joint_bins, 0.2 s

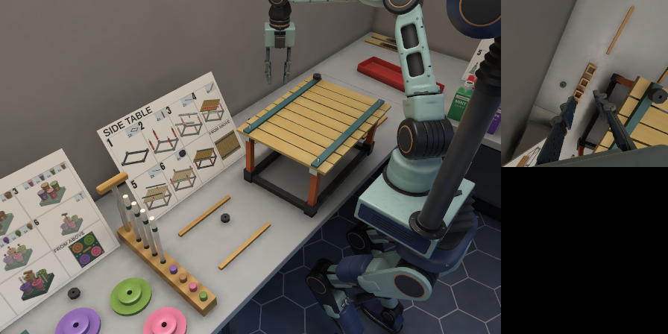R joints 41 38 56 79 -31 79 63, 566 -58 203, -1 0 -100, -74 -67 1, 42. Torso joints 275. Base. Camera -172 908 880, 49 -55 -67, -75 -67 0

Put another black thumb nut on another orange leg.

120 146 134 124 110 123 83 78 128 128 128 128
